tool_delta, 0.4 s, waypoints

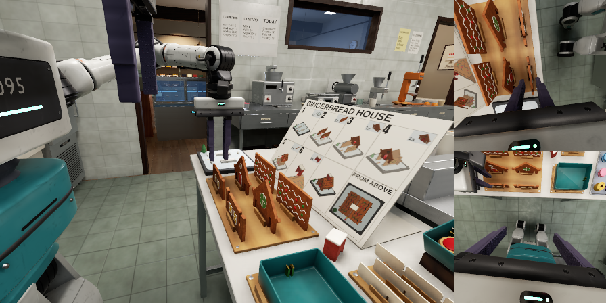R -133 20 339, 0 100 0, 16 0 -99, 128. L -21 215 569, 0 100 0, -96 0 -27, 30. Camera 1193, 1 33 94, 100 -2 0

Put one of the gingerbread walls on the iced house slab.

R500500500 L501502568501500500500
